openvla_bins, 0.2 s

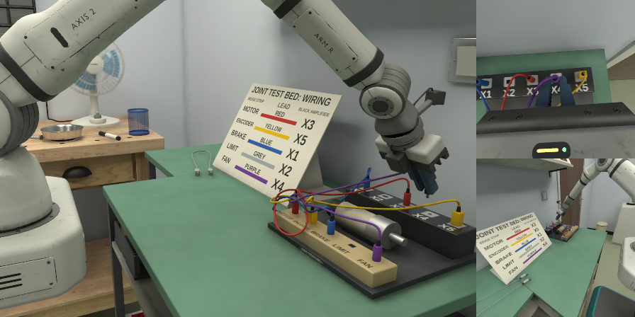R 353 50 780, 52 71 48, 48 23 -85, 13. Base. Camera 372, 1 -97 -26

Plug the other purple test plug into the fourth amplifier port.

133 139 133 128 128 129 0 128 128 128
